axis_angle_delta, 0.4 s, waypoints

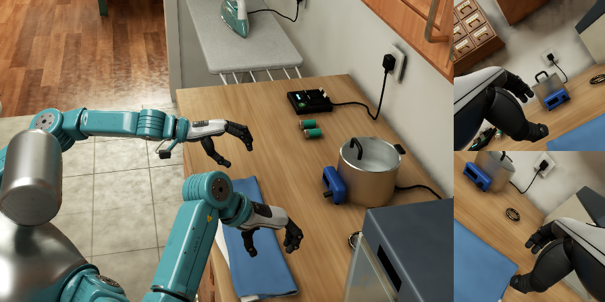R 417 -508 1032, 8 -8 -99, 70 -70 11, 55, tips 15 12 124, 21 82 125, 4 81 125. L 641 -281 1031, 29 -61 -74, -56 52 -64, 55, tips 15 -12 124, 21 -81 125, 4 -82 125. Camera -229 -841 1806, 66 45 -59, 56 -83 0

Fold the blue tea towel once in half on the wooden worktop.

right position: -1.3 1.3 2.2; rotation: 0.59 0.49 0.64 0.7; gripper: 5.5; thumb: 0.0 0.0 0.0; index: 0.0 0.0 0.0; middle: 0.0 0.0 0.0
left position: -1.3 1.3 2.2; rotation: 0.82 0.57 0.00 0.5; gripper: 5.5; thumb: 0.0 0.0 0.0; index: 0.0 0.0 0.0; middle: 0.0 0.0 0.0
